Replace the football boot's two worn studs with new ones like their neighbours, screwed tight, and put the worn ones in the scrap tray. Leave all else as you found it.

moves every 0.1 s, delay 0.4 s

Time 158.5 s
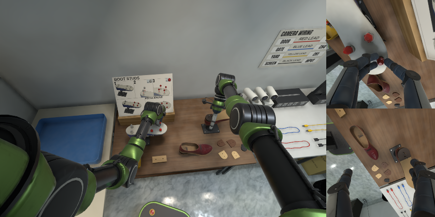C554 R572689374500600499527501596126t500425646i512574647m488574647e568600311 L493719383499600498547502588011t500516646i512488647m488487647e461653286

L500500499499540500500t500493497m500507497
L499499499499558501500t500492497i500504498m500507497
L499499499499568501500t500491497m500507498
L499499499500574501500t500489496i500504499m500508497
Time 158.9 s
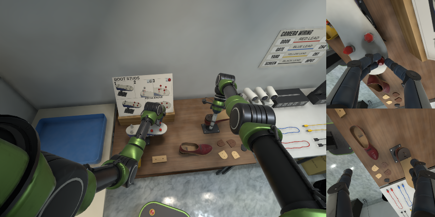C554 R573689374500600499527501596126t500425646i512574647m488574647e568600311 L493720383499600498547502588009t500517646i512493647m488488647e461653286

L499499500500576501500t500488496i500504499m500508497
L499499500499577501500t500487495i500505498m500509496
L498499500499576501500i500504498
L498499500499576501500
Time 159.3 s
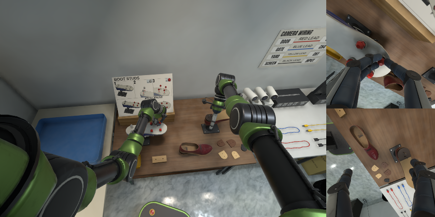C554 R572689374500600499527501596126t500425646i512574647m488574647e568600311 L493720383496600498586505552006t500516645i512495645m488491646e460651291

L497499500499576501500
L497499500499576500500
L497499500499576500500
L497499500499577501500
